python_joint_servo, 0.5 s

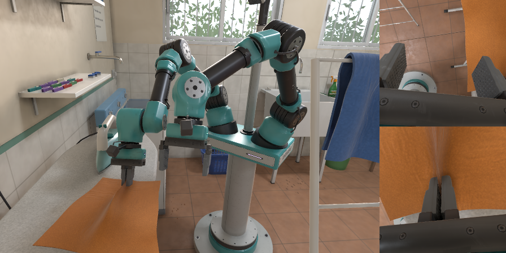R joints -16 56 78 -21 28 -7, 801 -38 900, 36 26 -90, 59 -81 1, 3. L joints -15 45 81 -46 50 65, 785 173 1025, 33 18 -93, 42 -91 -3, 94. Camera 1158 467 1308, -75 -56 -35, -61 79 3
right.servo_j([-0.281, 0.984, 1.358, -0.358, 0.488, -0.123])
right.gripper.move(0.003)
left.servo_j([-0.253, 0.789, 1.419, -0.810, 0.877, 1.140])
left.gripper.move(0.094)

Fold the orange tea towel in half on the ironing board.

right.servo_j([-0.281, 0.938, 1.475, -0.423, 0.410, -0.039])
right.gripper.move(0.006)
left.servo_j([-0.286, 0.911, 1.241, -0.781, 0.929, 1.129])
